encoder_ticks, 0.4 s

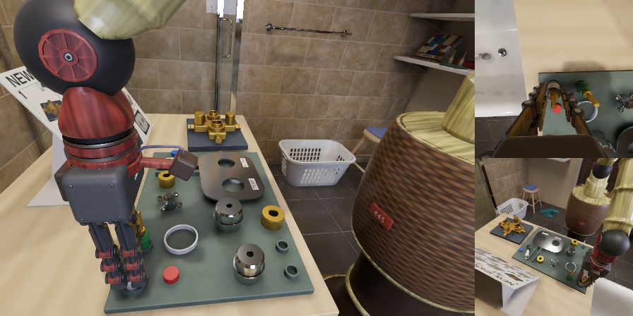R joints -6 38 29 69 0 43 10, 707 72 61, 0 0 -100, -7 -100 0, 28. Torso joints 258. Camera 631 310 372, -23 -83 -51, -97 22 8
1981,2479,2382,2836,2052,2541,2158,28,258

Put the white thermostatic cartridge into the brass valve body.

1981,2444,2371,2850,2052,2571,2159,24,258
